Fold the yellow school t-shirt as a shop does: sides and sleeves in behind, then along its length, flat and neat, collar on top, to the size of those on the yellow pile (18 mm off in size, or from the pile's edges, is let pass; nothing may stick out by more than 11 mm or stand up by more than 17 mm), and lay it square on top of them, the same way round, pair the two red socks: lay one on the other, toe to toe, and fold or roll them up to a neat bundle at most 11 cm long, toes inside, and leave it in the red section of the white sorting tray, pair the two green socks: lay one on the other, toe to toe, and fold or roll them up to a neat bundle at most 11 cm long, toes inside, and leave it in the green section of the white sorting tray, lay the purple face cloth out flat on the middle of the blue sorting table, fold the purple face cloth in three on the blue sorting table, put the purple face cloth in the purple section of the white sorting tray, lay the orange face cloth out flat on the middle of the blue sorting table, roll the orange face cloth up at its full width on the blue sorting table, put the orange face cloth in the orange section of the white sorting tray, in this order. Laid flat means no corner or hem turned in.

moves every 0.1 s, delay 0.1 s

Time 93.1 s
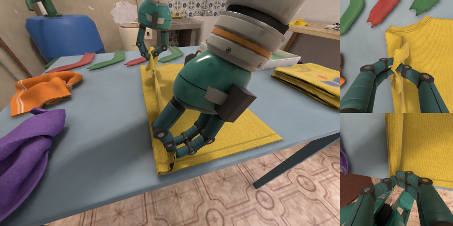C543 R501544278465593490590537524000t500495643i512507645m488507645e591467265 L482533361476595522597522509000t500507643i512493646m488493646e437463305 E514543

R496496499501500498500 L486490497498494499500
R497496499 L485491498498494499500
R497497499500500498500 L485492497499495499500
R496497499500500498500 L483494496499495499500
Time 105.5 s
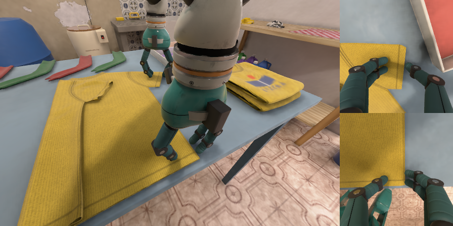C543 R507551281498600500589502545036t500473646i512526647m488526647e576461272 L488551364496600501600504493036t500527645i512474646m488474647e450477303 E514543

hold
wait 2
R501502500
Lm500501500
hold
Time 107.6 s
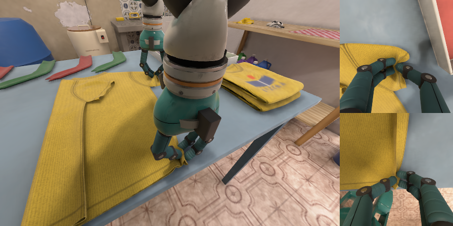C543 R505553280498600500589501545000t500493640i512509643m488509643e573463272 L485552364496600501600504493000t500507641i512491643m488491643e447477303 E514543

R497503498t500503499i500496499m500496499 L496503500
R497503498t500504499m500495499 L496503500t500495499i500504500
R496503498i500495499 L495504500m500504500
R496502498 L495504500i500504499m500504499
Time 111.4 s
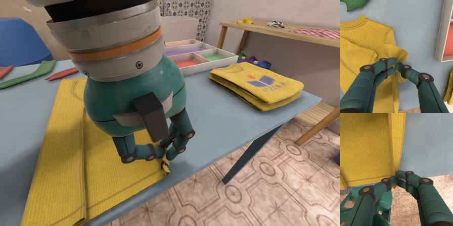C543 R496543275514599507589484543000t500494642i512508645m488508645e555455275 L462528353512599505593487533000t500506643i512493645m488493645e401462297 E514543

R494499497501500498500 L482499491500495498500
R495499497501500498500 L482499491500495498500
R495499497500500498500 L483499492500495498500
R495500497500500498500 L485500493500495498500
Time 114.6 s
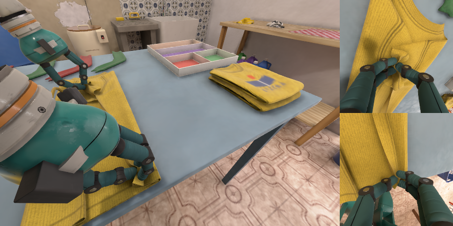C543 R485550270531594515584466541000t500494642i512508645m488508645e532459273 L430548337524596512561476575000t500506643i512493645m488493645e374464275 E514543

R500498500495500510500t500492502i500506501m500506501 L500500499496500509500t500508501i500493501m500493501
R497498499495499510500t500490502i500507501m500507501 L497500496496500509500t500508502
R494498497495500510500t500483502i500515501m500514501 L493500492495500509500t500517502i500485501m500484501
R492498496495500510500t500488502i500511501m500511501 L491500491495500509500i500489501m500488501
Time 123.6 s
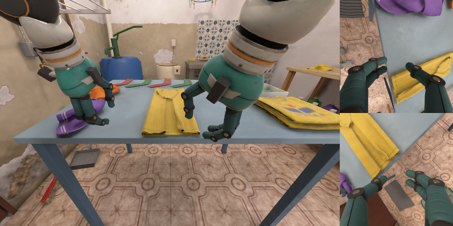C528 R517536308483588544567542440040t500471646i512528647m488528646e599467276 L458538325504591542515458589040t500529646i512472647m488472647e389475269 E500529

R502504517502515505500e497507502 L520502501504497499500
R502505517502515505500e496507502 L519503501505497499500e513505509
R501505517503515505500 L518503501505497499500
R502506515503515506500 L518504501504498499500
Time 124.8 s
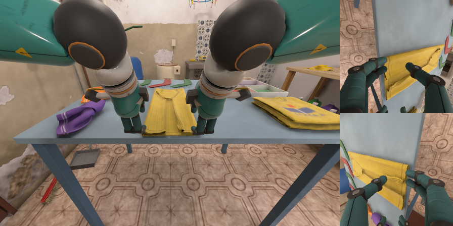C528 R519546325499580560506560420040t500471646i512528647m488528646e592483278 L480546326501581559502441581040t500529646i512472647m488472647e407488278 E500529

R496517500501507503500 L511516499502498500500
R493521499 L509521499
R493520499 L506521500e508510500
R495514500 L504515500
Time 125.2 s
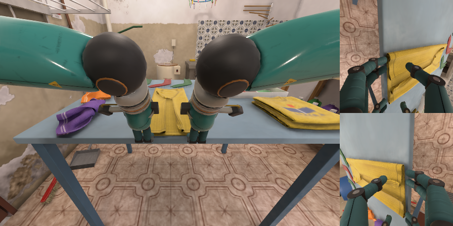C528 R517553325500580560499560420040t500471646i512528647m488528646e588489278 L484553325500580560501440580040t500529646i512472647m488472647e411493278 E500529

R497507500 L502507500
hold
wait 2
R500501499 L500501499
R500502497 L500501498
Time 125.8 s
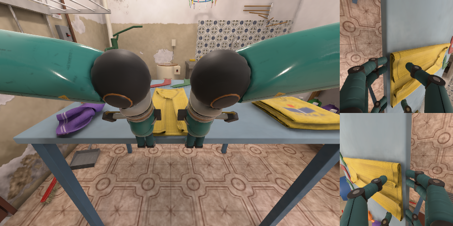C528 R516555325500580560499560420040t500471646i512528647m488528646e587490278 L485555325500580560501440580040t500529646i512472647m488472647e412494278 E500529

R500504496 L500502497
R501504496 L499504497
R501505498500500499500 L499505497
R501506500 L499505499
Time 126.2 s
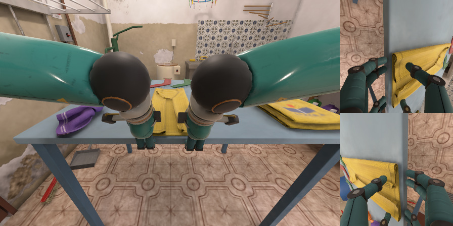C528 R516557323500580560499560420040t500471646i512528647m488528646e587491278 L484557324500580560501440580040t500529646i512472647m488472647e412495277 E500529

R500506500 L500506500
R499506500 L500507500
R499506500 L500506499
R499506500 L500506500
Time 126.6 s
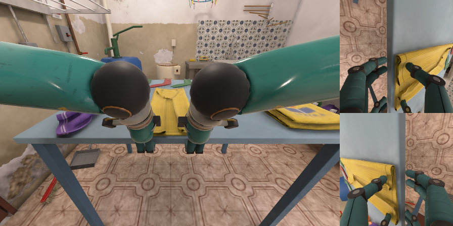C528 R516560324501580560500560420040t500471646i512528647m488528646e587493278 L484559324500580560501440580040t500529646i512472647m488472647e412497277 E500529

R500504500 L500505500
R501503500 L500503500
R501502500
hold
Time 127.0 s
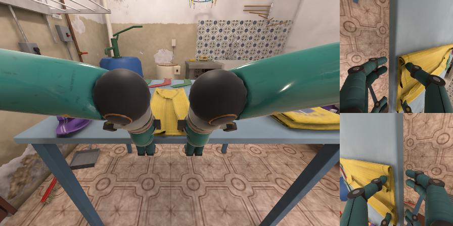C528 R516561324501580560500560420040t500471646i512528647m488528646e587494277 L484561324500580560501440580040t500529646i512472647m488472647e412498277 E500529

hold
L500501500
Rt500500499 Lt500500499
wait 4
R500501500t500501500 L500501500
R500501498 L500501499
R500501497 L500501497
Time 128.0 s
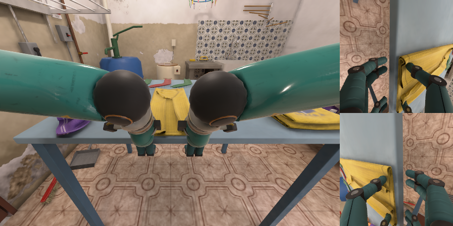C528 R516561324501580560500560420040t500470645i512528647m488528646e587494277 L484561324500580560501440580040t500530645i512472647m488472647e412498277 E500529

R500501496 L500501496
R500501495t500502501 L499501495
R500501493 L499501494
R500501492 L500500493t500498501
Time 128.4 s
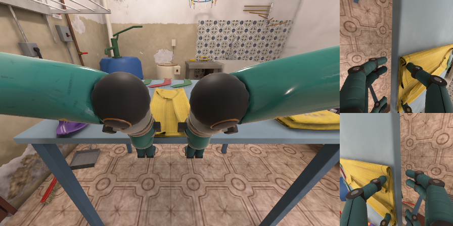C528 R516562322501580560500561420042t500469646i512528647m488528646e587495277 L484561322500580560501440580041t500530645i512472647m488472647e412499276 E500529

R501501493 L500500493
R501501494t500504499 L500501493
R500501494t500505499 L500501494
R500500494e500498501 L500501494t500497499
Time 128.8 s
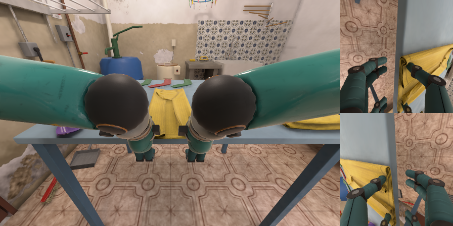C528 R516562319501580561500561420042t500469646i512528647m488528646e587495277 L484561319500580560501440580042t500531646i512472647m488472647e411499276 E500529

R500500494t500505499 L501501495t500496499
R500500496 L501501496
L501501497t500496499
Rt500504499
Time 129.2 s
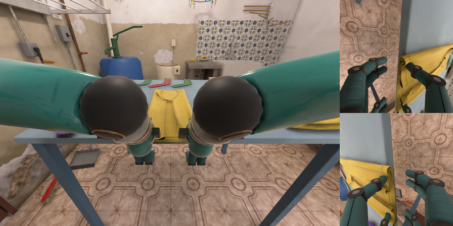C528 R516561317501580561500561420040t500471646i512528647m488528646e587495277 L484561317500580561501439580041t500530646i512472647m488472647e411500275 E500529

Lt500496499
hold
hold
R500501500505500501500t500503499i500499500 L500502500505501500500i500501499m500502499
R499502501510500501500t500501500i500497500m500497500 L500502501510501500500t500499500i500501500m500501500e500502499
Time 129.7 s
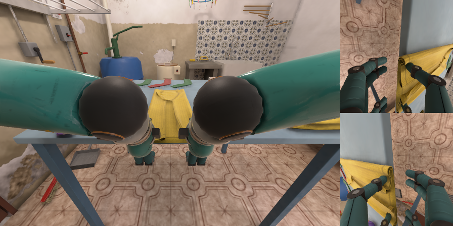C528 R516561317501578563499563422039t500472645i512528647m488528646e588495276 L484562317501578563501437578039t500529645i512472647m488473647e411500275 E500529

R498503501512500501500t500504499i500497499e496505500 L501502501512500499500t500496499i500503499m500504499e507488508
R497502502512500500500t500503500i500497500e483478514 L502502501511500499500t500501500i500503500m500503500e521462522
R497502502510499500500t500504500i500496500m500496500e467454525 L503502501510500500500t500501500i500504500m500504500e536447528
R501500504509500500500t500501500i500499500m500499500e460447523 L499500503509500500500t500498500i500500501m500501500e543446524
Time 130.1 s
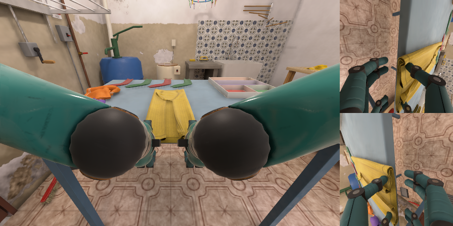C528 R515562318500566575499575434033t500474645i512524647m488525646e580487281 L485562318502566575501425566036t500529645i512475646m488476646e419487282 E500529

R504498504506501500500t500506499i500495499m500495499e472465513 L496498505506500500500t500493499i500503499m500503499e529464513
R503496503t500504500i500495500m500495500e489484505 L497496504t500494500i500505500m500505500e511483505
R500497502t500504500 L499497501t500490500
R500497502t500506501i500496501m500496501 L500496501t500494501i500506501
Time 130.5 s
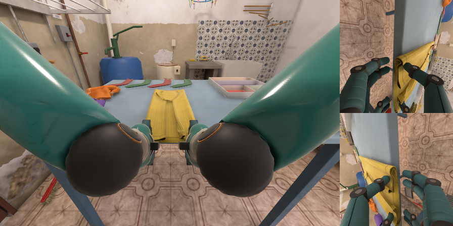C528 R516561319500562579499579438024t500478645i512519646m488520646e573478285 L484561319502562579501421562025t500522645i512479646m488480646e427477286 E500529

R501496501t500504500i500495500m500496500 L500496502m500504500
R501496501t500504500i500495500m500495500 L500496501t500495500i500505500m500505500
R500496501t500505500i500494500m500495500 L500495501t500495500i500506500
R499496501i500495500m500495500 L500496501t500495500i500506500m500505500
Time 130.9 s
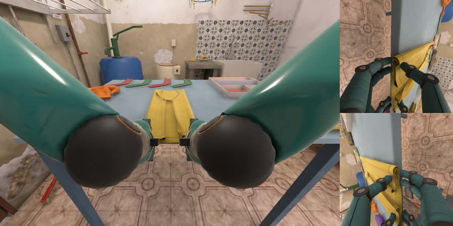C528 R516559320500562578499578438014t500484645i512514647m488515647e574477285 L484559320502562578501422562014t500515646i512485647m488485646e426476286 E500529

R499497501t500504500i500495500m500495500 L500497501t500495500i500505500m500505500
R499497501t500505500i500494500m500495500 L500498501t500495500i500506500m500505500
Rt500505500i500495500m500495500 L500499501t500495500i500506500m500505500
Rt500505500i500494500m500495500 Lt500495500i500506500m500505500
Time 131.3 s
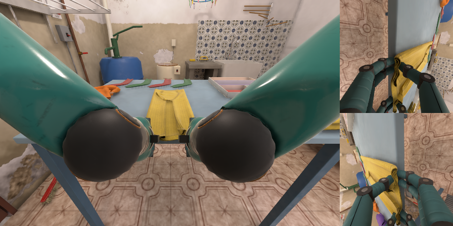C528 R516558320500562578499578438003t500489646i512508647m488510647e574476285 L484558320502562578501422562003t500510646i512491647m488490647e426475286 E500529

Rt500505500i500494500m500494500 Lt500494500i500506500m500505500
Rt500506499i500493499m500493499 L500500500t500493499i500507499m500506500
Rt500502499i500493499m500492499 Lt500498498i500508498m500507499
Rt500504498i500495498m500496498 Lt500498498i500505498m500508499
Rt500511496i500491496m500492496 Lt500491497i500507497m500505498
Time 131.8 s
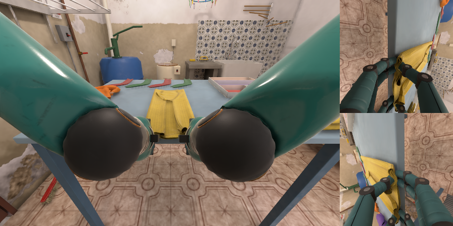C528 R516558320500562578499578438001t500488647i512505648m488507648e574476285 L484558320502562578501422562000t500512647i512494648m488495648e426475286 E500529

Rt500511496i500492496 Lt500487496i500508496m500505497
Rt500511495
Rt500511495i500491496m500492496
Rt500512495m500491497 Lt500488495i500509496m500508497
Rt500513494i500490495m500491496 Li500510495m500508496
Rt500514494i500489495m500490496 Lt500487494i500511495m500509496
Rm500489495 Lt500486494m500510496
Rt500515493i500488494 Lt500485493i500512495m500510496
Rt500516493i500487494m500488495 Li500513494m500511495
R500499500t500517492m500487494 L500499500t500483492
R500497500i500486493 L500497499i500514494m500512495
R500495499 L500495499t500482491i500515493m500512494
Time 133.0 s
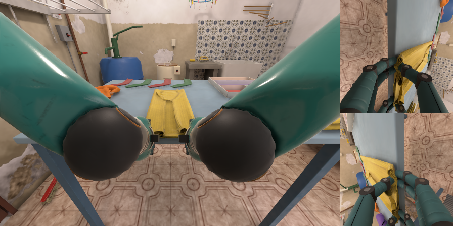C528 R516557320500562578499578438000t500490646i512505648m488506647e574476285 L484557320502562578501422562000t500509647i512493648m488493647e426475286 E500529

R501494498 L500494499t500481491m500513494
R501493497 L500493498
R500493497 L500492497
R499495498 L500494498t500482491
